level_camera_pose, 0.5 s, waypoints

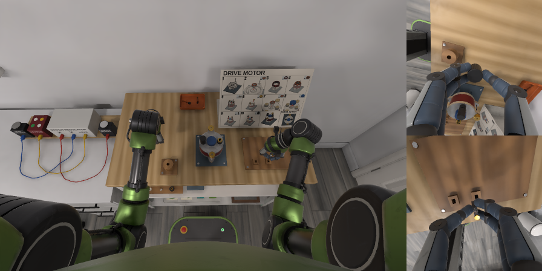R 297 807 324, 8 100 0, 99 -8 -6, 0, tips 0 -10 145, 12 8 147, -12 7 146. L -189 733 383, 0 100 0, -18 0 98, 18, tips 0 21 145, 12 -14 147, -12 -14 146. Base. Head 0 62. Camera 1756, 0 88 47, 100 0 0
R574702331508600500599492494000t500500500i500500500m500500500 L453683346500600500482500598018t500500500i500500500m500500500 B500500500 E500500

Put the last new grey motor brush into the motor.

R549685338509600497597491477000t500503499i500495498m500499500 L453683346500600500482500598004t500491497i500509497m500509497
